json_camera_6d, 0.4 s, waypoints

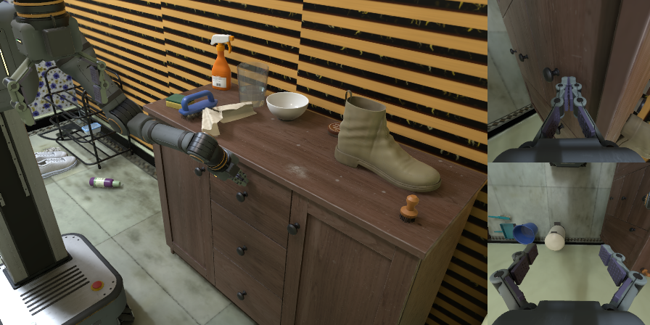R -285 -81 616, -1 85 53, 71 -37 60, 106. L -4 54 1172, 45 41 79, 55 -83 12, 0. Camera 813, 0 -85 -53
{"right": {"position": [-0.285, -0.081, 0.616], "rotation": [-0.706, -0.378, 0.598, 0.708, -0.369, 0.602], "gripper": 0.106}, "left": {"position": [-0.004, 0.054, 1.172], "rotation": [-0.705, -0.383, 0.597, 0.549, -0.828, 0.118], "gripper": 0.000}}

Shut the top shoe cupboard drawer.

{"right": {"position": [-0.284, -0.082, 0.616], "rotation": [-0.707, -0.379, 0.598, 0.708, -0.369, 0.603], "gripper": 0.106}, "left": {"position": [-0.043, 0.050, 1.126], "rotation": [-0.696, -0.341, 0.632, 0.568, -0.800, 0.194], "gripper": 0.044}}
